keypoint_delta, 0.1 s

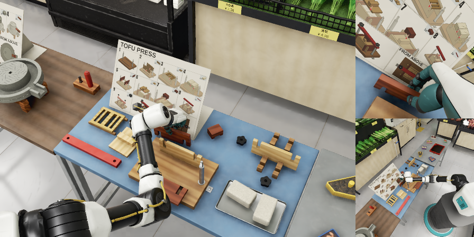R -73 1156 925, -1 100 -1, 51 1 86, 6, tips 15 33 125, 25 54 126, 7 56 125, -10 42 56, -22 41 51. Base. Camera 1228, -3 76 65, 100 4 0

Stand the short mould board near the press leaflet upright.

R506504502492498504488499491t504523492i496487495m499489494r500502499l500500500 B500500500
